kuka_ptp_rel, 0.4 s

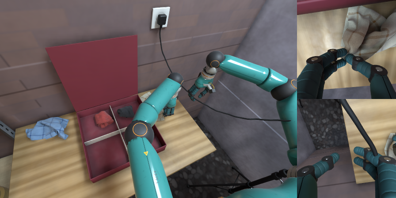R joints 126 66 -77 84 102 -96 -36, 588 -204 884, 0 0 -100, 11 99 0, 28, tips 0 -23 145, 12 22 146, -12 22 146. L joints 124 26 -76 57 93 -91 -130, 605 -39 798, 0 0 -100, 99 -14 0, 0, tips 0 7 143, 12 -7 145, -12 -7 145. Torso joints 307. Base. Camera 232 289 1447, 57 -32 -75, -40 -91 8

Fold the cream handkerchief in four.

R: PTP_REL {A1 -0.08, A2 -0.08, A3 -0.03, A4 0.44, A5 -0.01, A6 0.20, A7 2.73}
R: GRIP(23.4)
R: SET_thumb({thumb_x 0.0, thumb_y 1.6, thumb_z 0.0})
R: SET_index({index_x 0.0, index_y -1.2, index_z -0.5})
R: SET_middle({middle_x 0.0, middle_y -1.5, middle_z -0.1})
L: PTP_REL {A1 0.21, A2 1.17, A3 0.47, A4 0.94, A5 0.15, A6 -0.63, A7 5.34}
L: GRIP(0.1)
L: SET_thumb({thumb_x 0.0, thumb_y -1.0, thumb_z -0.2})
L: SET_middle({middle_x 0.0, middle_y 1.2, middle_z 0.0})
